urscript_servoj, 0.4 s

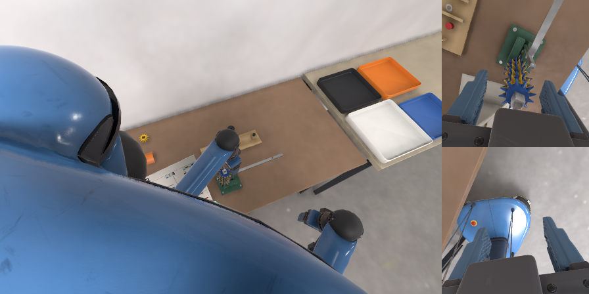R joints 0 -23 131 0 -100 -2, 314 -213 997, 13 1 -99, 5 -100 0, 70. L joints -11 -12 122 1 -106 -12, 360 158 992, 6 -3 -100, -40 -92 0, 70. Torso joints 842. Base. Camera 84 32 1747, 39 23 -89, 51 -86 0
servoj([-0.0081, -0.4034, 2.2825, 0.0049, -1.7491, -0.0425]) # right
rq_move(66) # right
servoj([-0.1894, -0.2149, 2.1274, 0.0181, -1.8432, -0.2169]) # left
rq_move(66) # left
set_torso([0.842])
set_base([0.000, 0.000, 0.0000])

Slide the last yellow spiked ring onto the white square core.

servoj([0.0165, -0.1031, 2.0827, 0.0269, -1.8739, -0.2266]) # left
